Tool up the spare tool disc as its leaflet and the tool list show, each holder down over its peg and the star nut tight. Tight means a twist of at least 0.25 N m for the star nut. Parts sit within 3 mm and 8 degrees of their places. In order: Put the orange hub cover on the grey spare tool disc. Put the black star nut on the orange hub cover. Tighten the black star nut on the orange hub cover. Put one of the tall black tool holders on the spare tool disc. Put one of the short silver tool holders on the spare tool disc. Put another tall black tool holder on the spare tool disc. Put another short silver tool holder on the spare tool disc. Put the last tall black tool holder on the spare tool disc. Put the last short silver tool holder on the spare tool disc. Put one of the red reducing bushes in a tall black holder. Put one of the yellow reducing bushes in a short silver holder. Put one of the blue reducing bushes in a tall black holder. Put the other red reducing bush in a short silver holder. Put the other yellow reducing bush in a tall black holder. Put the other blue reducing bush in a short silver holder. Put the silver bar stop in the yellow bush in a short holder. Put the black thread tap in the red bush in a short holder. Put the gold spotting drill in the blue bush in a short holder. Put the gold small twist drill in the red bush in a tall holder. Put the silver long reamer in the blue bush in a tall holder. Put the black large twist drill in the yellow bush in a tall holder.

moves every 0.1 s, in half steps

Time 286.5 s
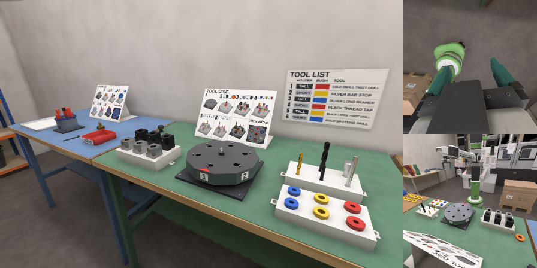C521 R545511257500600500597500475094e516461334

hold
B501501500
B504504500
B507508500
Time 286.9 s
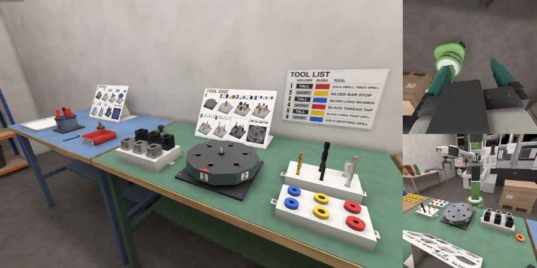C521 R544511258500600500597500475094e515461335

B510512499
B514516499
B518519500
B521523499
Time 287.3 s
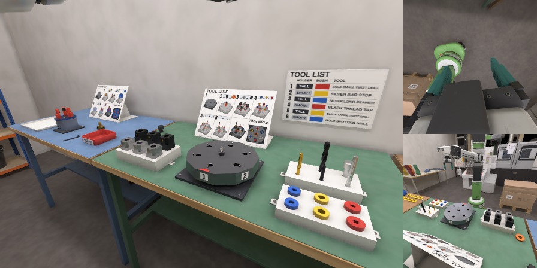C521 R539511267500600500597500475094e510461342

B523527499
B526530499
B530533499
B532535499
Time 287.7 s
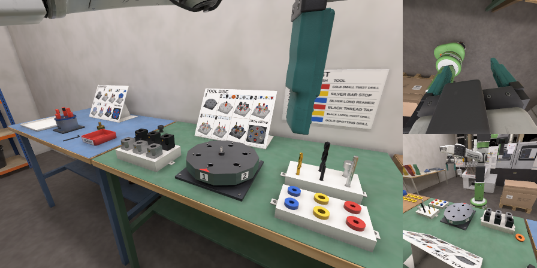C521 R528511282500600500597500475094e501461357

B534538499
B536540499
B538542498
B539543498
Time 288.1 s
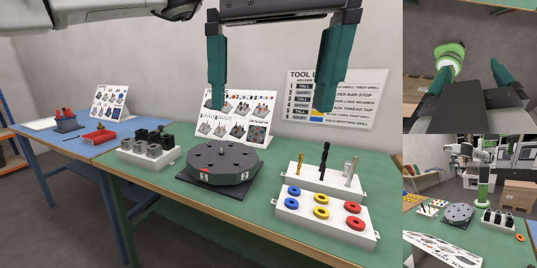C521 R515511302500600500597500474094e488461376

B540544499
B541546499
B541546498
B541546498
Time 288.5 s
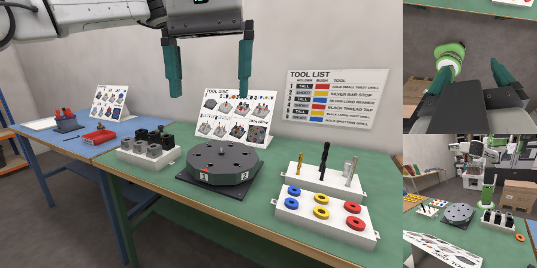C521 R500511324500600500597500474094e474461399

B541546499
B541545499
B540544498
B538543498
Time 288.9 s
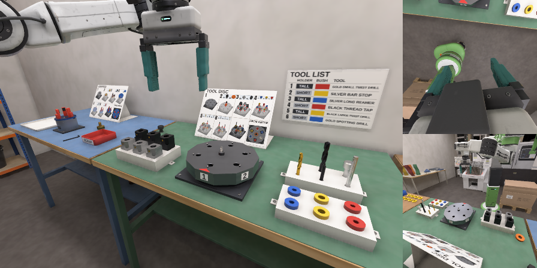C521 R486511346500600500596500474094e459461421

B537542499
B536540499
B534537499
B531534499
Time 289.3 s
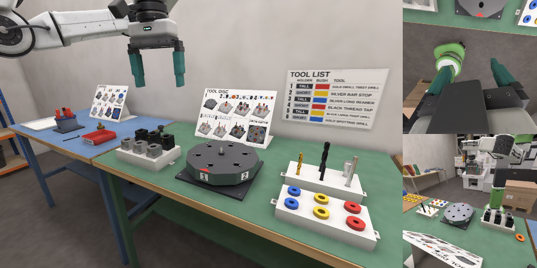C521 R473511366500600500596500473094e447461441

B528532499
B526529499
B523526499
B520522499
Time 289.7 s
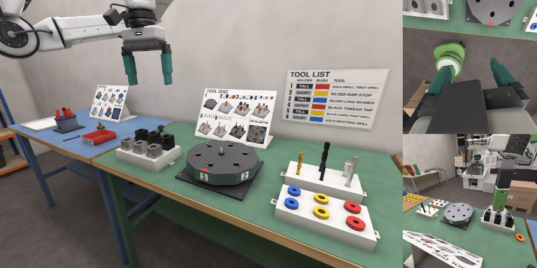C521 R464511379500600500596500473094e438461455

B517518499
B513515500
B509511500
B506507499
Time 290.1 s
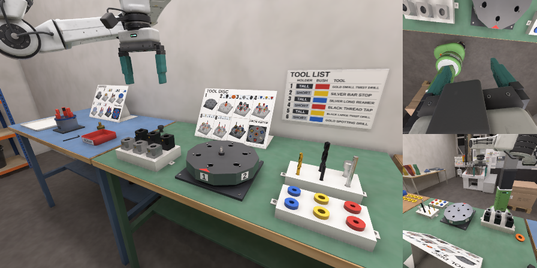C521 R460511386500600500596500473094e433461463

hold
hold
hold
hold
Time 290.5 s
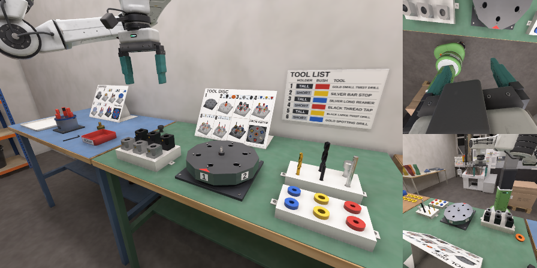C521 R460511386500600500596500473094e433461464

R500488516
R499480534500500500480
R498494564
R496516586
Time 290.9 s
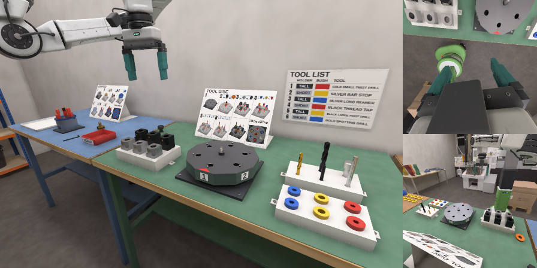C521 R460510396500600500596500473094e428461469

R492532597
R489540597500498500500e428526567
R485546595
R479548595
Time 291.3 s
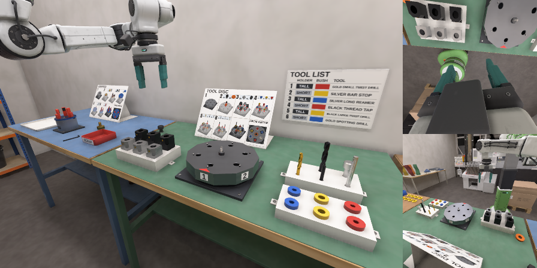C521 R457519417500600499596500473074e412467484

R475548593
R473550590
R470552587e416530540
R467552586
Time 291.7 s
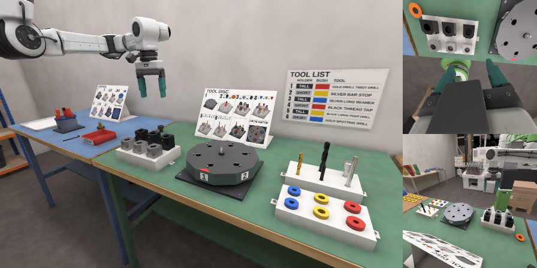C521 R451530437500600499596500473074e394476494

R463552584
R460554584501498502500
R458554581e411526518
R455554581e412522513
